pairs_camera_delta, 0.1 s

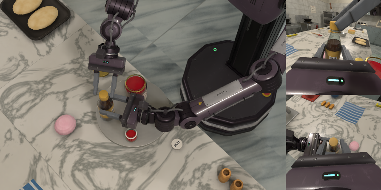R -127 -10 1471, -13 95 29, -98 -16 8, 44. L -124 31 1536, -95 -24 22, 31 -86 41, 53. Camera 1579, -1 -44 -90

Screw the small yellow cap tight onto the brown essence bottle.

R: position x=-3 y=+2 z=+0 rotation rx=-0.6 ry=-7.0 rz=-15.3 | L: position x=-1 y=+1 z=+1 rotation rx=-0.1 ry=+0.1 rz=-0.1 grip=-10
